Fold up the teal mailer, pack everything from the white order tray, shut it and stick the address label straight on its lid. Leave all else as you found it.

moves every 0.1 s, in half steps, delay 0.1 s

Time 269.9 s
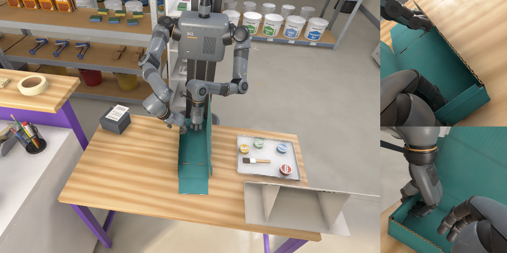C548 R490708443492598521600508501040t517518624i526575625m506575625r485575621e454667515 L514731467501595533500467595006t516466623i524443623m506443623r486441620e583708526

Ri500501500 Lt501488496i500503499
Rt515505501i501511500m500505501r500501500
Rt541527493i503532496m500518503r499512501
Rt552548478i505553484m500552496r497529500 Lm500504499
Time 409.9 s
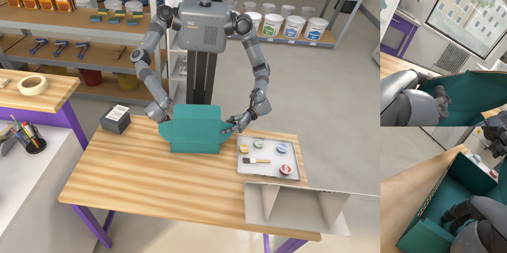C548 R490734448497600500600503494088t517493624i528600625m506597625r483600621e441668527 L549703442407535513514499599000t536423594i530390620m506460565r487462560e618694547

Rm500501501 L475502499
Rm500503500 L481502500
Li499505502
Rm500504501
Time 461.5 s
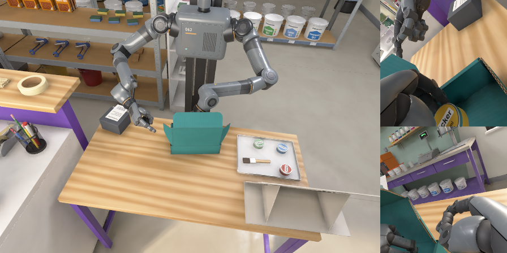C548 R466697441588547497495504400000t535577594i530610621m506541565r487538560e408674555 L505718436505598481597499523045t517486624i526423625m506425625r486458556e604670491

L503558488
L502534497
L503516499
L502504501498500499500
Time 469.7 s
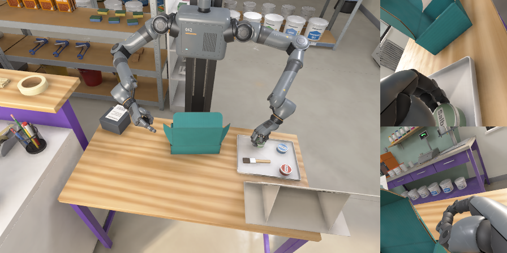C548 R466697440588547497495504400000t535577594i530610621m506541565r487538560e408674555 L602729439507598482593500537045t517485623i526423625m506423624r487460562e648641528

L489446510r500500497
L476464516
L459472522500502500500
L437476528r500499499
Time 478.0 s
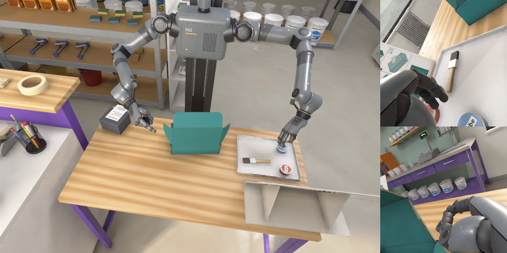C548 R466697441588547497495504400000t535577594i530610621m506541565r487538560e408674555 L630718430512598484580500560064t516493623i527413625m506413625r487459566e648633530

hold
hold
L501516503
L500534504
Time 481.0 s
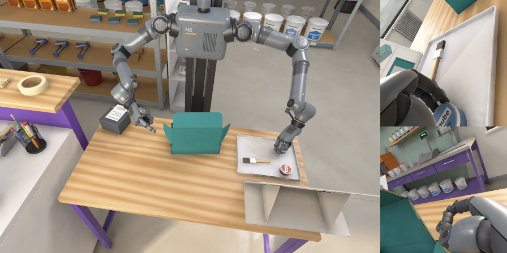C548 R466697441588547497495504400000t535577594i530610621m506541565r487538560e408674555 L630733430512598484580500560048t516487623i526422625m506422625r487459566e647644528

Lt501483498i499507499m500507498
Li499508499r500500497
Lt501484498i499510499m500509498r500500497
hold
Lr500500497
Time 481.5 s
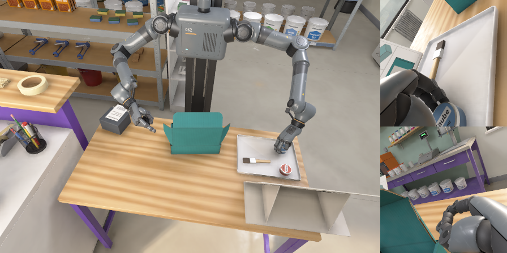C548 R466697441588547497495504400000t535577594i530610621m506541565r487538560e408674555 L630733430512598484580500560046t516485623i526422625m506423624r487459562e647644528

Lr500500497
hold
L500478500i499509499r500499498
L502438501
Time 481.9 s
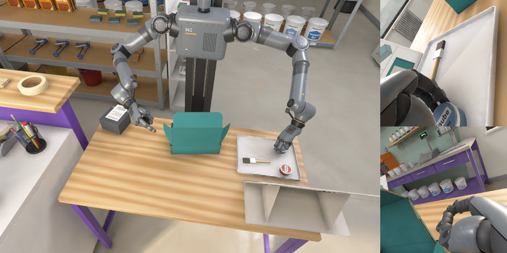C548 R466697441588547497495504400000t535577594i530610621m506541565r487538560e408674555 L630733430512598484580500560046t516485624i526422625m506423624r487459559e647644528

L502422504500502500500
L498438508500504500500r500499499
L489460510500506500500
L478472513500510500500
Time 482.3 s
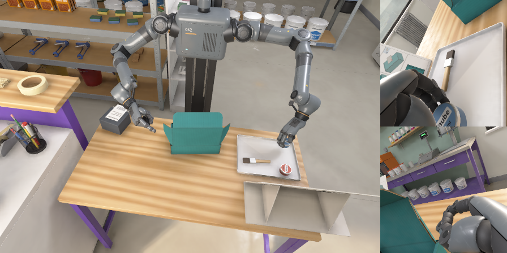C548 R466697441588547497495504400000t535577594i530610621m506541565r487538560e408674555 L630720431512598484581500558046t516485624i526422625m506423624r487458558e649635530

L465478516502512501500
L452482523502510501500
L439484529500510500500e498466503
L429484530500512500500e498466503
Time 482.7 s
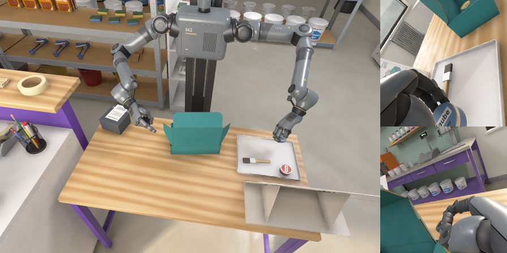C548 R466697440588547497495504400000t535577594i530610621m506541565r487538560e408674555 L622715435511598484585500552046t516485624i526422625m506423624r486458557e649629532

L419486531500512500500
L412488534500512500500
L405488535500512500500
L401488534499510502500
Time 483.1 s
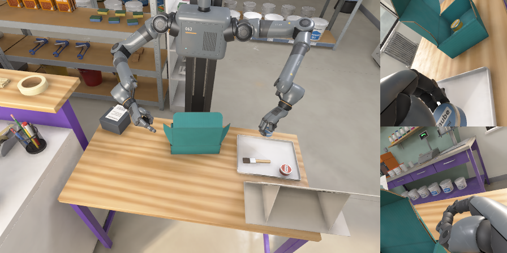C548 R466697441588547497495504400000t535577594i530610621m506541565r487538560e408673555 L605712442510598483590499544046t516485624i526422625m506423624r486458557e648623533

L401490534501510503500
L398492535502512501500
L397494532500512500500
L399496529499512502500
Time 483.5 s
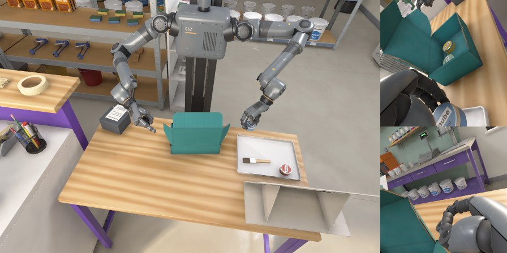C548 R466697441588547497495504400000t535577594i530610621m506541565r487538560e408673555 L583710449508598482593499536046t516485624i526422625m506424624r486458557e648626531

L404496525499512502500
L410496523499510502500
L413496518499510502500
L414496512500510500500
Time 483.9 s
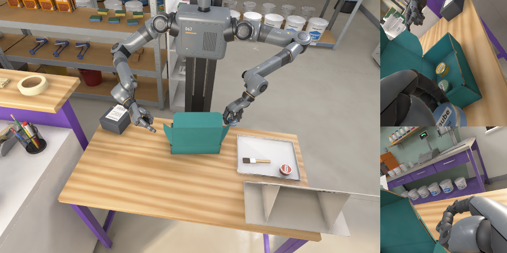C548 R466697441588547497495504400000t535577594i530610621m506541565r487538560e408673555 L561709455506598481596500529046t516485624i526422625m506424624r486458557e647639526

L410498503500508500500t502483498m500507499r500499499
L405500492500508500500
L400498488500508500500
L398498484499508502500
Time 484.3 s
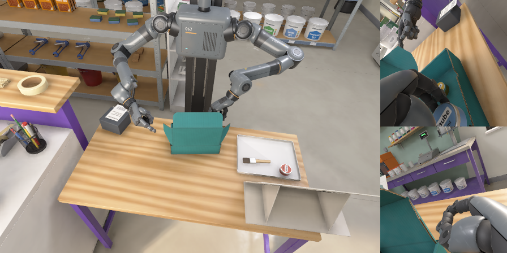C548 R466697441588547497495504400000t535577594i530610621m506541565r487538560e408673555 L541709456505598481598499522046t516485624i526422625m506423625r486457556e639655514

L402498481499508502500
L408500483499506502500
L417502483499506502500
L429504483499508502500
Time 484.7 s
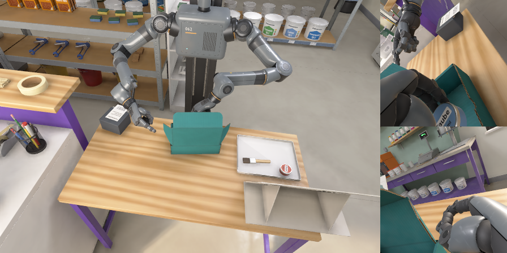C548 R466697441588547497495504400000t535577594i530610621m506541565r487538560e408673555 L519709452504598481599500517045t516485624i526422625m506423625r486457556e623665501

L446506489500508500500
L465510493498506499500
L481532496499504502500
L490566497
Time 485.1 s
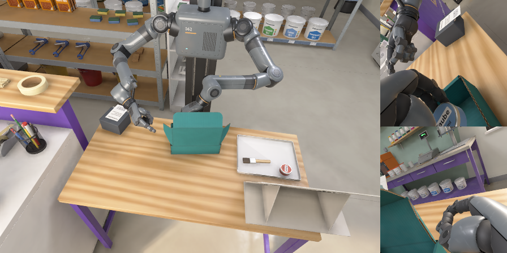C548 R466697440588547497495504400000t535577594i530610621m506541565r487538560e408673555 L507710449503598480599499511045t516485624i526422625m506423625r486457556e611668494

L496588500
L497586501
L499568502
L499544502
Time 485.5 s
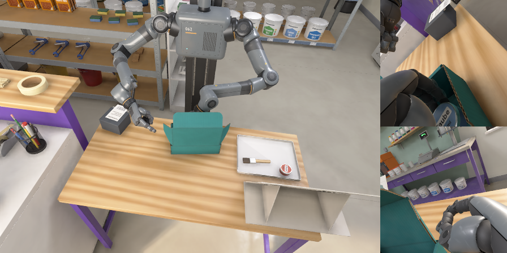C548 R466697440588547497495504400000t535577594i530610621m506541565r487538560e408673555 L505727449502598481599500510045t516485624i526422625m506423625r486457556e608675497

L501524503
hold
hold
hold
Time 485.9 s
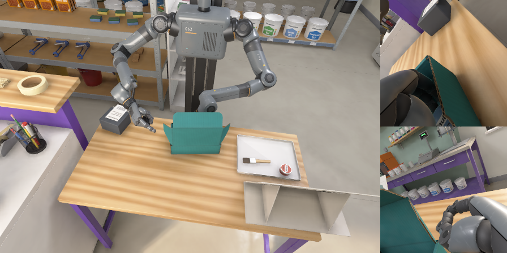C548 R466697441588547497495504400000t535577594i530610621m506541565r487538560e408673555 L505733449502598480599500510045t516485624i526422625m506423625r486457556e607677498

Lt502488498i499507499m500506498
Lt501496500i500502500m500502500
Lt500501500i500499500m500499500
Lt500501500i500498500m500498500
Lt500501500i500498500m500498500
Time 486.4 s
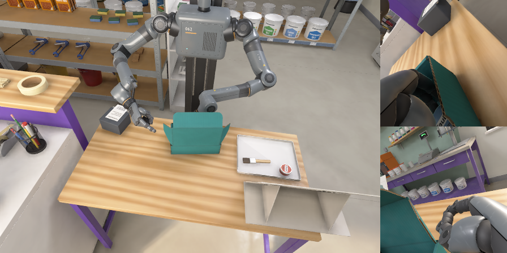C548 R466697441588547497495504400000t535577594i530610621m506541565r487538560e408673555 L505733449502598480599500510048t517486624i526422625m506423625r486457556e607677498

Lt500502500i500498500m500498500
Lt500505500i500495500m500494500r500501502
Lt500506500i501495500m500493500r500502505
Lt500504500r500503506
Lm500498500r500502507
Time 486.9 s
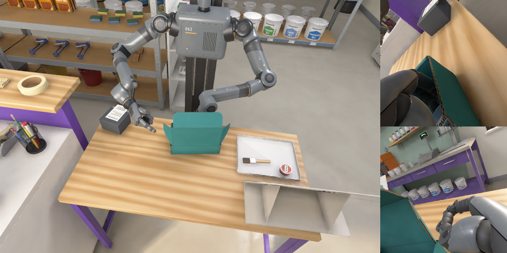C548 R466697441588547497495504400000t535577594i530610621m506541565r487538560e408673555 L505733449502598480599500510058t516491624i527416625m506416625r487458558e607677498

Lr500501505
Lr500500504
hold
hold
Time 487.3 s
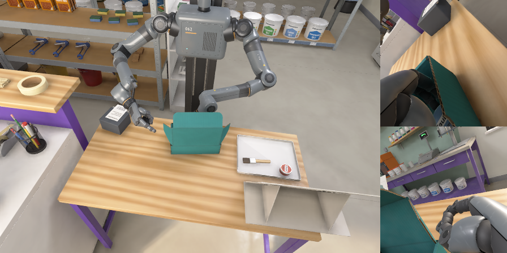C548 R466697441588547497495504400000t535577594i530610621m506541565r487538560e408673555 L505733449502598480599500510062t516493624i527415625m506414625r487460566e607677498

L501464498t500501500i500498500m500499500e506484485
L501428498
L503408499
L504406500
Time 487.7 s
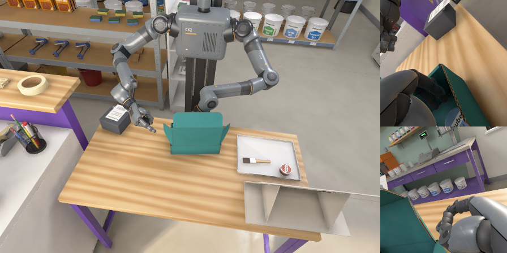C548 R466697440588547497495504400000t535577594i530610621m506541565r487538560e408674555 L505723449502598480599500510063t516493624i527413625m506414625r487460566e609674496

L509428501501498498500
L516452500
L530476504500496500500
L549492511
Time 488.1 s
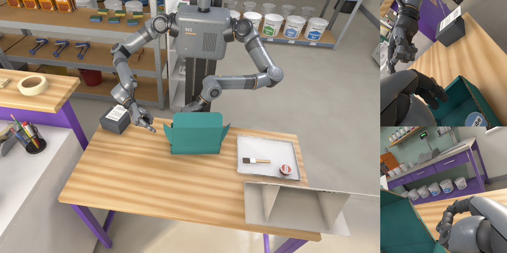C548 R466697441588547497495504400000t535577594i530610621m506541565r487538560e408674555 L508709449503598480599500512064t516493624i527413625m506413625r487460566e612668494

L570498516500496500500
L586498520500494500500
L594498521500494500500
L600498520501496498500
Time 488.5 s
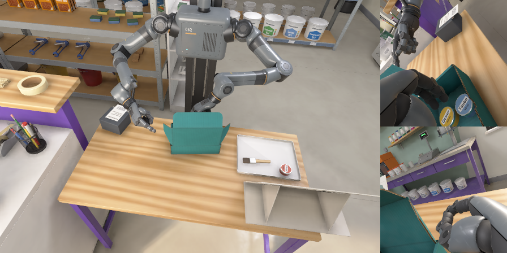C548 R466697441588547497495504400000t535577594i530610621m506541565r487538560e408674555 L524708453503598480599500516064t516493624i527413625m506413625r487460566e625664502

L604500517501496498500
L603502514503494499500
L595502508503494499500
L589502499500496500500
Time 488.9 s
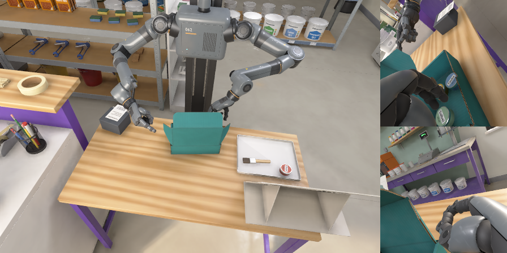C548 R466697441588547497495504400000t535577594i530610621m506541565r487538560e408674555 L547708456504598481598500519064t516493624i527413625m506413625r487460566e641652516

L582504491500496500500
L577502483501494498500
L576500473501494498500
L574500465500494500500
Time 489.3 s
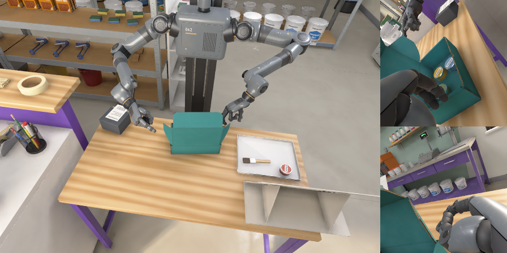C548 R466697441588547497495504400000t535577594i530610621m506541565r487538560e408674555 L565709454505598480597500523064t516493624i527413625m506413625r487460566e647638526

L570498456500494500500
L568498447501494498500
L566502439501494498500
L563506437500494500500e494518483
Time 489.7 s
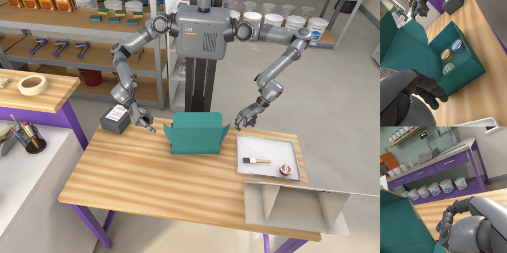C548 R466697441588547497495504400000t535577594i530610621m506541565r487538560e408674555 L581709443506598481596500527064t516493624i527413625m506413625r487460566e648633527

L562508434500494500500
L563506433500494500500
L563504433500494500500
L561502432499494497500
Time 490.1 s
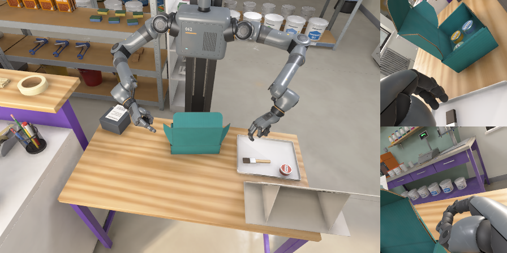C548 R466697441588547497495504400000t535577594i530610621m506541565r487538560e408673555 L595710428506598481595500531064t516493624i527413625m506413625r487460566e646639523

L559504432499494497500
L559504432500494500500
L559504435500494500500
L557504439498494499500
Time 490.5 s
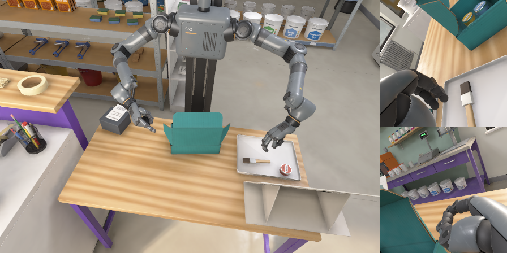C548 R466697441588547497495504400000t535577594i530610621m506541565r487538560e408673555 L608711413507598482593500535064t516493624i527413625m506413625r487460566e641647515

L554506444498494499500
L554508448499494497500
L552526452499496497500
L545540459
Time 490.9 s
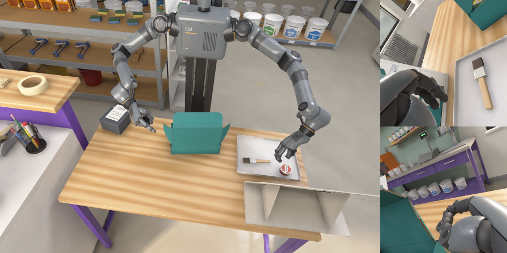C548 R466697441588547497495504400000t535577594i530610621m506541565r487538560e408673555 L620713401508598482592500539064t516493624i527413625m506413625r487460566e633651504

L525530478
L509510493
hold
hold
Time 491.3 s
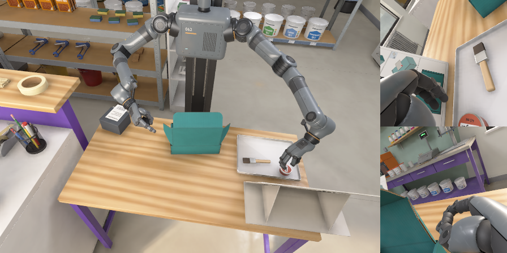C548 R466697440588547497495504400000t535577594i530610621m506541565r487538560e408673555 L624718397508598482592500539064t516493624i527413625m506413625r487460566e624653495

hold
hold
hold
L500500500
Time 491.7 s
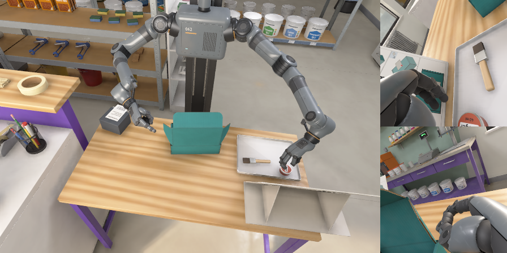C548 R466697440588547497495504400000t535577594i530610621m506541565r487538560e408673555 L625718397508598482592499539064t516493624i527413625m506413625r487460566e624653496

L500500500
hold
hold
L502516501
L501530503
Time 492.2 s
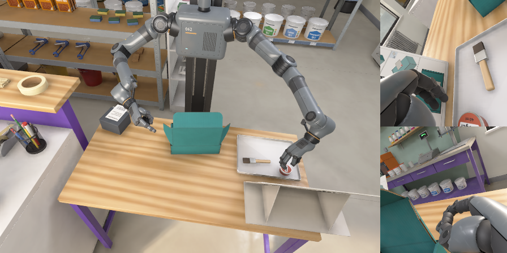C548 R466697441588547497495504400000t535577594i530610621m506541565r487538560e408673555 L625718397508598482592499539064t516493624i527413625m506413625r487460566e624653496

L500538504
L501538503
L499534502
L498532499
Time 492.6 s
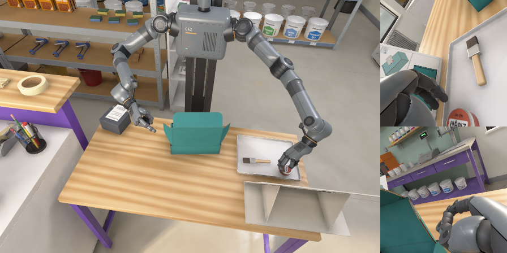C548 R466697441588547497495504400000t535577594i530610621m506541565r487538560e408673555 L625726398508598482592499539064t516493624i527413625m506413625r487460566e621656494

L498532499
L498528499
L500518500e482500487
Le496498495
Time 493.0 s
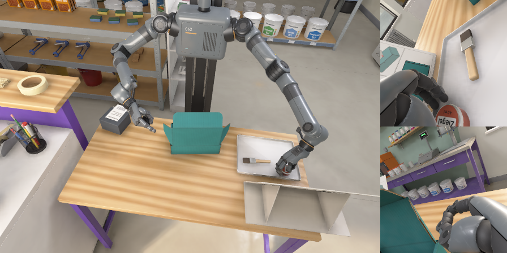C548 R466697441588547497495504400000t535577594i530610621m506541565r487538560e408673555 L625733398508598482592500539064t516493624i527413625m506413625r487460566e615657490

hold
hold
hold
hold
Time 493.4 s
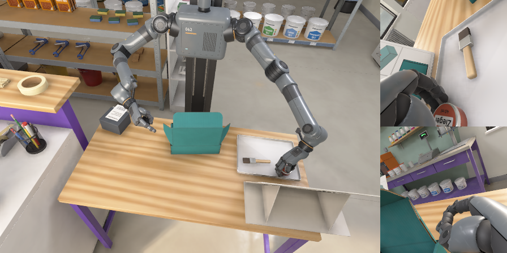C548 R466697441588547497495504400000t535577594i530610621m506541565r487538560e408673555 L625734398508598482592499539064t516493624i527413625m506413625r487460566e614657490

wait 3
Lt500496500i500504500m500505500
hold
Li500504500m500505500
Lt500496500i500504500m500506500
Lt500496500i500504500m500505500
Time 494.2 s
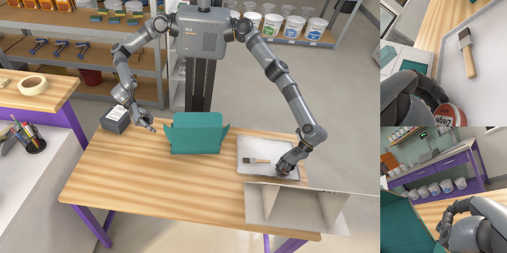C548 R466697441588547497495504400000t535577594i530610621m506541565r487538560e408673555 L625734398508598482592499539056t516490624i527417625m506418625r487460566e614657490

Li500505500m500506500
Lt500496500i500505500m500506500
Lt500501500i500505500m500501500
Li500501500m500502500
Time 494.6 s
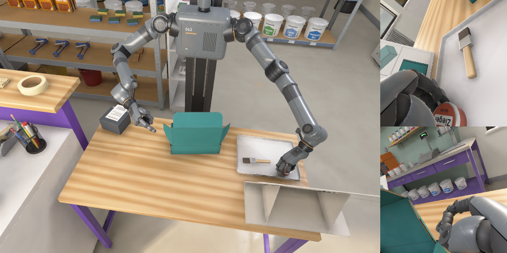C548 R466697441588547497495504400000t535577594i530610621m506541565r487538560e408673555 L625734398508598482592499539048t516487624i526422625m506424625r487460566e614657490

Lt501493499i500502499m500504498
Lt501486498i500504499m500507498r500500497
Lt501482498i499507499m500508498
Lm500508498r500500497
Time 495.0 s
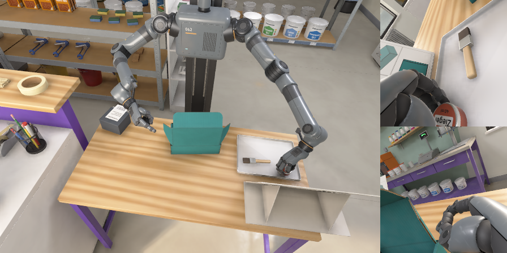C548 R466697441588547497495504400000t535577594i530610621m506541565r487538560e408673555 L625734398508598482592499539046t517487623i526423624m506425625r487460566e614657490

L502476501t501483498i499509499m500510498r500500497
L501438503r500500497
L499424509r500500497
L497440512
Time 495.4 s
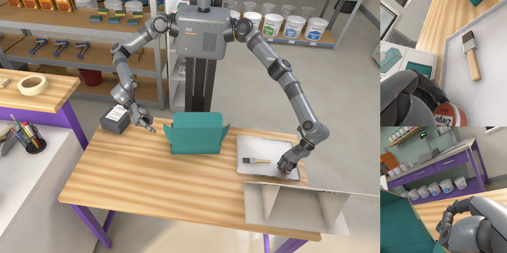C548 R466698440588547497495504400000t535577594i530610621m506541565r487538560e408673555 L625727398509598482592499540045t516486624i526424625m506425625r487460562e621656494

L494462515499502502500r500499497
L487476522501506503500
L478480533502506501500
L466480545500506500500r500499498
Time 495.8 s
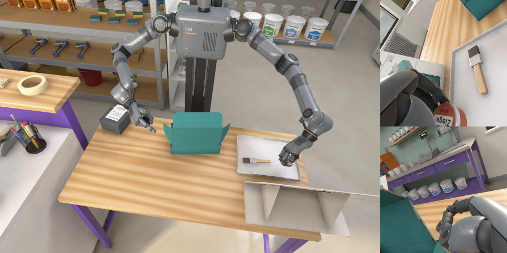C548 R466697440588547497495504400000t535577594i530610621m506541565r487538560e408673555 L623718401508598482593500538045t516486624i526424625m506425625r487459558e630653501

L456482555500506500500e547476554
L447484562500506500500
L440486567499506502500
L437488572501506503500
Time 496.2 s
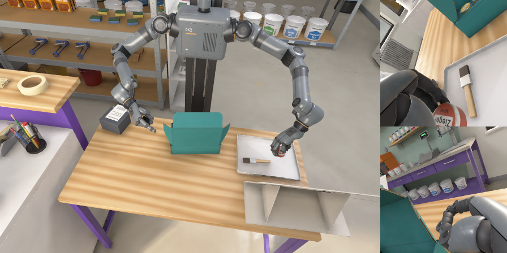C548 R466697441588547497495504400000t535577594i530610621m506541565r487538560e408674555 L614714413508598481594499534045t516486624i526424625m506425625r487458556e640649513

L432490576502506501500
L428490574502506501500
L422490573502506501500
L419490571500506500500
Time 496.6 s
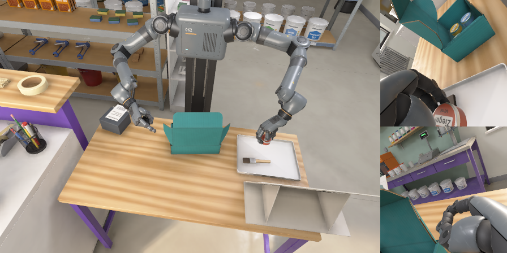C548 R466697441588547497495504400000t535577594i530610621m506541565r487538560e408674555 L599712429507598481595499530045t516486624i526424625m506425625r487458556e646640523

L417492569499506502500
L415494568501506503500e502474508
L414496563502506501500
L415496554500506500500
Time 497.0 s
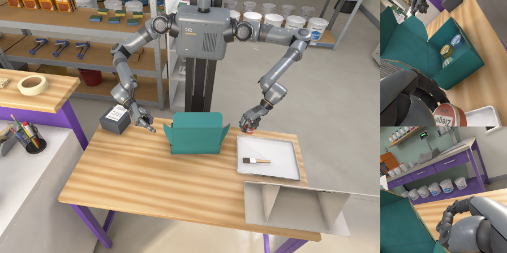C548 R466697441588547497495504400000t535577594i530610621m506541565r487538560e408674555 L581710444506598481597500526045t516486624i526424625m506425625r487458556e648633528

L416496543500506500500
L417496535499508502500
L416498525501508503500
L417498511502506501500
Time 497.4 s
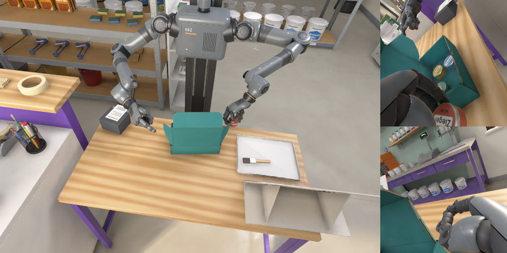C548 R466697441588547497495504400000t535577594i530610621m506541565r487538560e408674555 L562709455505598480598499521045t516486624i526424625m506425625r487458556e647638525

L412498495500506500500
L400500480500506500500
L398502472499506502500
L405502472499508502500
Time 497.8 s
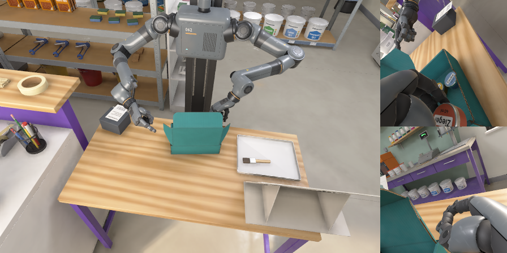C548 R466697441588547497495504400000t535577594i530610621m506541565r487538560e408674555 L542709454504598481599499516045t516486624i526424625m506425625r487458556e639654513

L425504477500508500500
L455506485498506499500
L482526494497504501500
L499560497
